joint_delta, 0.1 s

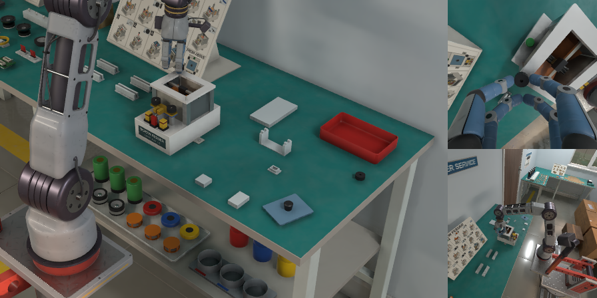R joints -10 14 95 3 73 152, 804 102 153, -5 5 -100, -80 -60 1, 23, tips 17 -20 146, 18 19 146, -18 8 142, -18 -7 143. Torso joints 156. Base. Camera -389 -1053 1100, 62 51 -59, 64 -76 2

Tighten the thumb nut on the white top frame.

R500500500500500501513t501493500i500509500m500512502r500486502 B500500500
